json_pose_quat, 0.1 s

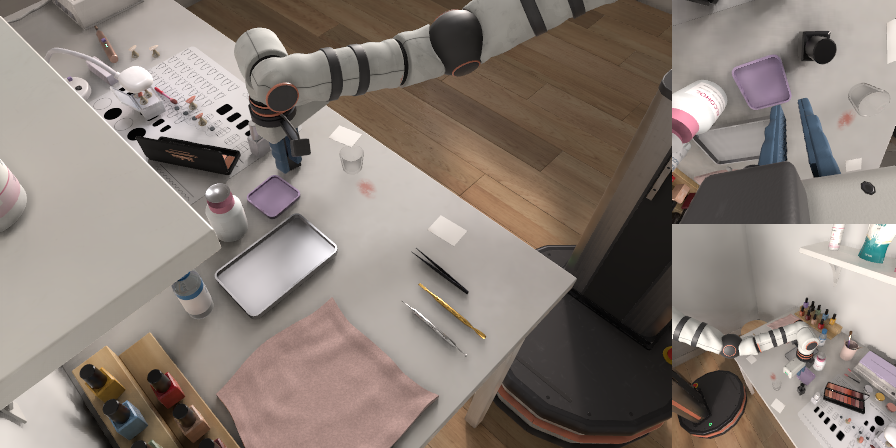R 451 -482 820, 0 0 -100, -100 -7 0, 18. Camera 772 58 1477, -36 -47 -81, -73 68 -7
{"arm": {"position": [0.451, -0.482, 0.820], "rotation": [0.001, 0.733, -0.680, -0.001], "gripper": 0.018}}

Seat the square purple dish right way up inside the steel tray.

{"arm": {"position": [0.451, -0.482, 0.800]}}
